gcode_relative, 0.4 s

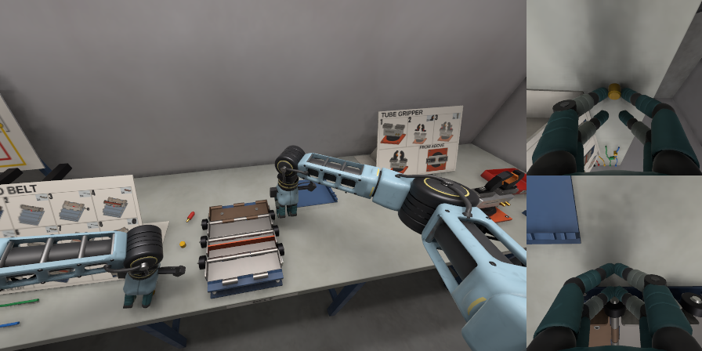R 527 -152 63, 0 0 -100, -100 0 0, 0, tips 19 -5 130, 19 6 131, -19 6 130, -19 -5 131. L 366 275 24, 0 38 -93, -100 0 0, 15, tips 18 16 131, 19 -16 131, -19 -16 131, -19 14 131. Base. Camera 137 -13 588, 74 -12 -66, -16 -99 0

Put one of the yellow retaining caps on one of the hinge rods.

T2 G91 G1 X0.0 Y0.0 Z0.0 A0.0 B0.0 C0.0 S14.7
T2 M100 (thumb) 0.0 1.6 -0.4
T2 M100 (index) 0.0 -0.7 -0.6
T2 M100 (middle) 0.0 3.6 0.0
T2 M100 (ring) 0.0 -4.0 -1.0
